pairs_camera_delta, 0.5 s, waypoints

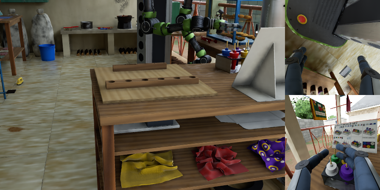R 511 -365 1560, 62 29 -73, -79 23 -57, 18, tips 0 -18 145, 12 17 147, -12 16 146. L 346 -126 2332, -34 78 52, -76 -56 34, 126, tips 0 75 145, 12 -74 147, -12 -74 146. Base. Camera 1179, 1 -94 -33

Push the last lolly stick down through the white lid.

done
